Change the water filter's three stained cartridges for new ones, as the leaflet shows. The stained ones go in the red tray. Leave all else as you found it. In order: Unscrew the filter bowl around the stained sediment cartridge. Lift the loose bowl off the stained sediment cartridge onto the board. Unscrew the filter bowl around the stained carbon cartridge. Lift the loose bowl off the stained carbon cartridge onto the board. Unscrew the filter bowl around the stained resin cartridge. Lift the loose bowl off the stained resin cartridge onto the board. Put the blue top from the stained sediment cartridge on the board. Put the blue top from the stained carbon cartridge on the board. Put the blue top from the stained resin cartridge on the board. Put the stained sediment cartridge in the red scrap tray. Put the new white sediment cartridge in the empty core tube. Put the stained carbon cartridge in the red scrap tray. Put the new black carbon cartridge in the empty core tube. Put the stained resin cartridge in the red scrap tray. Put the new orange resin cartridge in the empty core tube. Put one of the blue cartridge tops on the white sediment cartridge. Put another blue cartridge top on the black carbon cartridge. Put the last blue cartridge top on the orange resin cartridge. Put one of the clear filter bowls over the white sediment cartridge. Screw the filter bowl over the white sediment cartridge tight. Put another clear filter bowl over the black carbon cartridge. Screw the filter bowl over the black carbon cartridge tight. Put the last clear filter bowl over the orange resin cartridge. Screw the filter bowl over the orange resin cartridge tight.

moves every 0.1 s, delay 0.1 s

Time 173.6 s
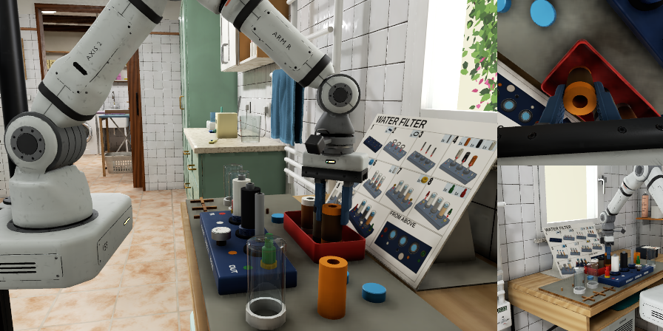C511 R539561421500600501415499553036e467447429

R500508500
R500502500
hold
hold
R500502500500500500514
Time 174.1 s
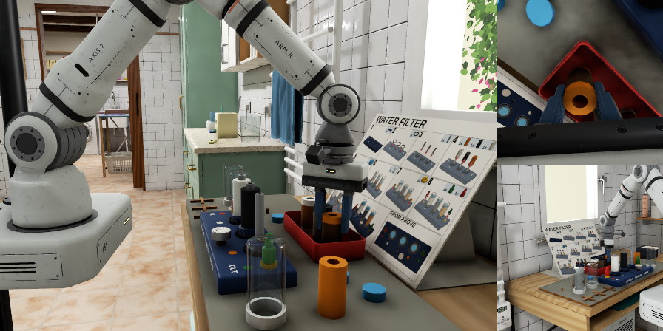C511 R539563421500600501415499553036e468448429

hold
hold
hold
hold
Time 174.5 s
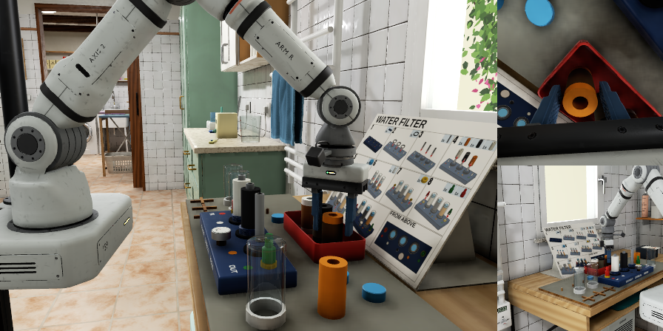C511 R539564421500600501415499553050e468448429

hold
R500493500
R500480500
R500470498
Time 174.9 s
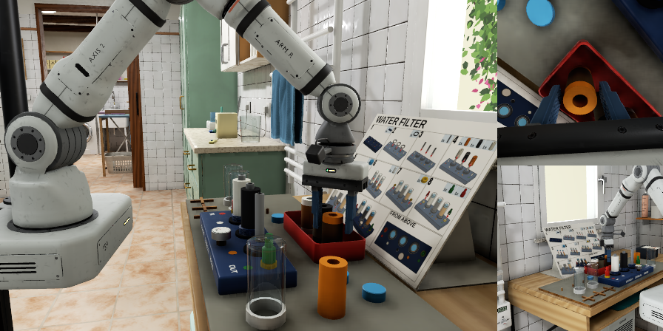C511 R539560421500600501415499553050e467446429

R498466495
R496469484500502500503
R493475469500505500500
R492483457500509501500
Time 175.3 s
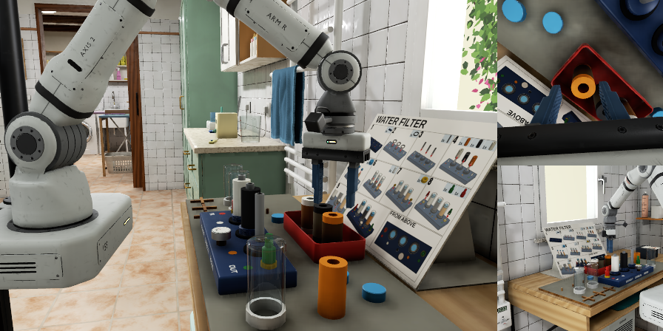C511 R538548416500600501416500554050e462442428

R490491450500514501500
R488499447500516500500
R486504446500517500500
R486507446500517500500
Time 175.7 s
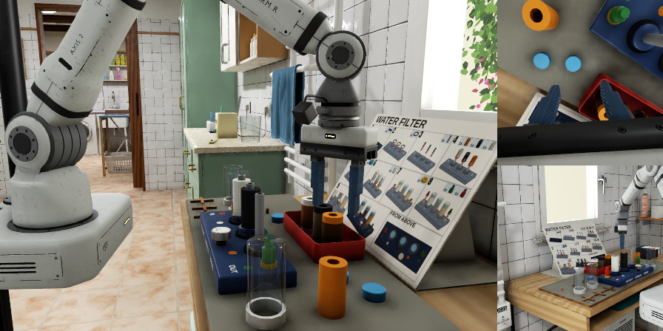C511 R533545392500600502431499572053e458441417

R487509447500517500500
R489512455499515500500
R493515469499512500500
R497513484499508500500
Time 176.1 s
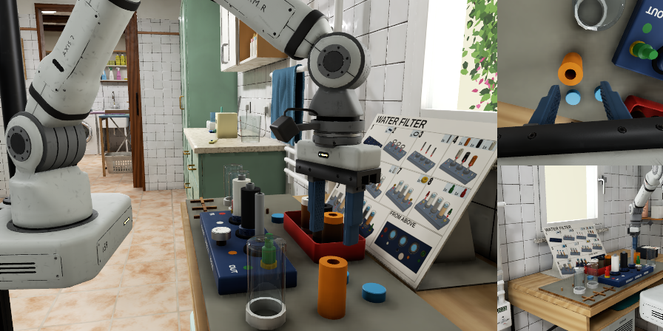C511 R529550375500600502447499585053e458444409

R499506494
R500501499
hold
hold
R501511501
